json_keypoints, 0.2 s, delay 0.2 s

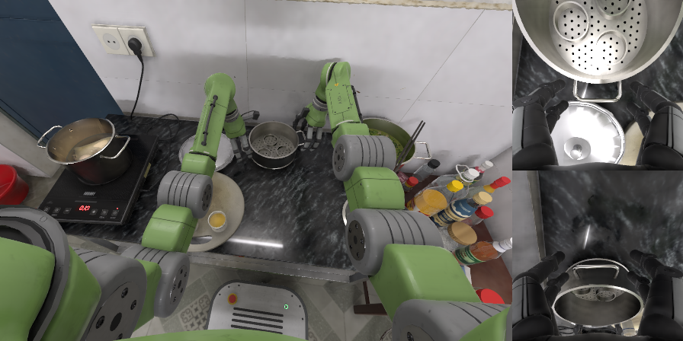R 685 -100 815, -7 20 -98, -95 -30 0, 95, tips 19 -56 147, 18 55 146, -18 55 146, -18 -55 147. L 618 124 814, 5 -20 -98, -96 -29 1, 95, tips 19 55 147, 18 -56 147, -18 -55 147, -18 56 147. Base. Camera 106 9 1421, 55 7 -83, 12 -99 0
{"right": {"points": [692.8, -124.4, 932.0, 739.7, -83.2, 814.5, 630.1, -117.4, 814.9], "thumb": [18.7, -55.6, 146.8], "index": [18.4, 55.2, 146.4], "middle": [-18.4, 55.1, 146.4], "ring": [-18.4, -55.3, 146.7]}, "left": {"points": [611.2, 148.2, 931.9, 562.8, 107.7, 814.8, 672.6, 141.1, 814.1], "thumb": [18.6, 55.2, 146.8], "index": [18.4, -55.6, 146.9], "middle": [-18.4, -55.0, 146.9], "ring": [-18.4, 55.7, 146.7]}, "base": [0.0, 0.0, 0.000]}

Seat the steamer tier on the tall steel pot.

{"right": {"points": [693.8, -123.9, 917.1, 741.1, -82.4, 799.8, 630.8, -116.3, 800.1], "thumb": [18.7, -56.0, 146.5], "index": [18.4, 55.6, 146.4], "middle": [-18.4, 55.4, 146.3], "ring": [-18.4, -55.3, 146.6]}, "left": {"points": [610.4, 147.0, 917.9, 561.8, 106.5, 800.7, 672.0, 140.2, 800.1], "thumb": [18.7, 55.4, 146.8], "index": [18.4, -55.9, 146.9], "middle": [-18.4, -55.3, 146.9], "ring": [-18.4, 55.1, 147.2]}, "base": [0.0, -0.1, 0.000]}
